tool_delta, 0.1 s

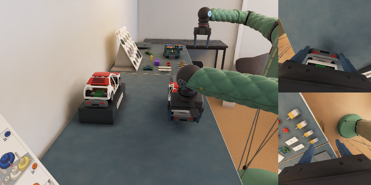R 424 307 1609, -4 99 -13, 94 0 -34, 71. L 173 433 801, 4 92 39, -99 0 11, 97. Camera 1336, 0 38 93, 100 -1 0

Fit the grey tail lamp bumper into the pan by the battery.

R500500500 L500500500500500500490
